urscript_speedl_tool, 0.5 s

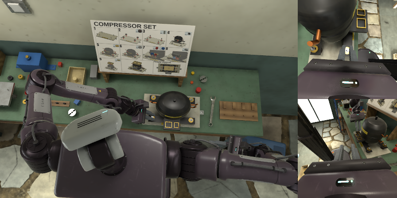R 274 1149 171, -88 40 23, 26 0 97, 24. L 17 1282 338, 65 76 -7, -9 -1 -100, 12. Base. Camera 1339, 0 95 32, 100 0 0

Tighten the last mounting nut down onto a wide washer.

speedl(in_tool([0.000, 0.000, 0.000, 0.00, 0.00, 0.00]), a=5) # right
rq_move(199) # right
speedl(in_tool([0.000, 0.000, 0.000, -0.07, 0.00, 0.08]), a=5) # left
rq_move(255) # left
set_base([0.000, 0.000, 0.000])
